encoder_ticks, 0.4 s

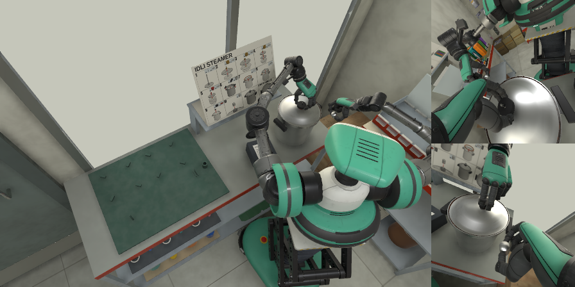R joints 78 69 -56 127 82 -68 42, 452 -145 206, -9 24 -97, 94 34 0, 8, tips 17 30 107, 18 63 108, 6 45 63, -10 43 56, -22 42 51. L joints 104 12 -81 54 127 -99 -84, 519 -6 230, 0 -1 -100, 67 74 -1, 34, tips 18 -22 124, 24 -71 126, 7 -71 125, -10 -43 56, -22 -41 51. Torso joints 230. Base. Camera -326 471 1252, 54 -4 -84, -7 -100 0
2934,2838,1407,3490,2976,1274,2521,8,17,30,107,18,63,108,6,45,63,-10,43,56,-22,42,51,3230,2187,1122,2658,3488,925,1096,34,18,-22,124,24,-71,126,7,-71,125,-10,-43,56,-22,-41,51,230,0,0,2048

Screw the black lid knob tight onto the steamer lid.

2933,2840,1408,3488,2979,1276,2518,0,17,34,105,19,57,105,6,44,63,-10,43,55,-22,42,52,3235,2097,1124,2527,3469,810,944,19,14,-40,120,22,-63,124,6,-64,123,-10,-43,56,-21,-41,51,230,0,0,2048
